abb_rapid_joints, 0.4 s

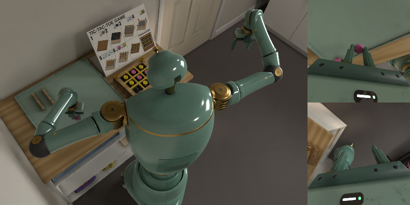R joints 96 82 -58 97 -159 161 -47, 404 -510 294, 1 0 -100, -17 -99 0, 75. L joints 102 109 -108 137 106 -95 45, 267 434 79, 0 0 -100, -22 -97 0, 27. Torso joints 278. Base. Camera -499 257 1386, 50 -17 -85, -23 -97 5
T_ROB_R: MoveAbsJ [96.0,82.2,-58.2,96.7,-158.6,160.8,-46.7], vmax, fine, tool0;
T_ROB_R: g_MoveTo 75.3;
T_ROB_L: MoveAbsJ [102.5,109.3,-108.3,136.9,106.4,-95.4,44.8], vmax, fine, tool0;
T_ROB_L: g_MoveTo 26.5;
Set_torso [277.9];
Set_base [0.0,0.0,0.0];

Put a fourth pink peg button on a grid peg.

T_ROB_L: MoveAbsJ [101.7,92.3,-103.4,132.1,111.8,-97.7,47.8], vmax, fine, tool0;
T_ROB_L: g_MoveTo 20.5;
Set_base [0.0,0.1,0.0];
